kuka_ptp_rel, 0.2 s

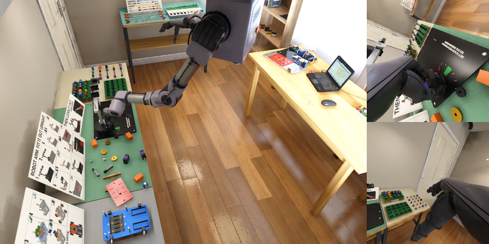R joints -8 14 136 10 -64 29, 474 -277 1247, 43 27 -86, 90 -22 38, 96, tips 15 -12 123, 26 105 124, 5 106 125, -16 106 122, -40 102 103. L joints 22 3 54 27 -39 -76, 593 278 913, 30 29 -91, -62 78 4, 14, tips 15 -32 124, 22 -62 125, 5 -61 125, -12 -43 56, -28 -40 51. Torso joints 795. Base. Camera -249 1075 1947, 30 -66 -69, -91 -42 0

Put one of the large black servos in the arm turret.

R: PTP_REL {A1 0.05, A2 -0.03, A3 -0.03, A4 0.00, A5 -0.01, A6 -0.03}
L: PTP_REL {A1 0.06, A2 0.00, A3 -0.06, A4 0.01, A5 0.02, A6 -0.02}
L: GRIP(18.5)
L: SET_thumb({thumb_x -4.3, thumb_y 24.9, thumb_z 8.0})
L: SET_index({index_x 1.1, index_y -14.3, index_z 4.4})
L: SET_middle({middle_x 0.0, middle_y -15.1, middle_z 6.5})
